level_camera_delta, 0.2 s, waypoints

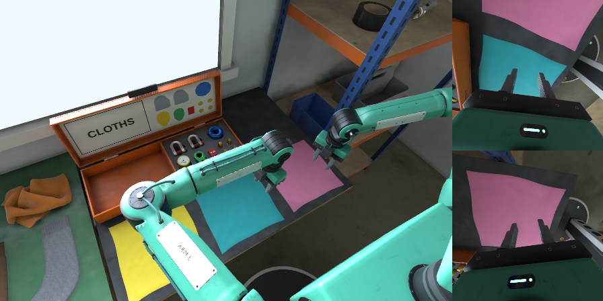R 400 749 523, 0 100 0, 74 0 -67, 44. L 173 753 425, 0 100 0, 62 0 -79, 45. Base. Camera 842, 5 80 60, 100 -6 0

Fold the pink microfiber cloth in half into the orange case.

R510514523500517500500 L533515527501509500500 B500500500
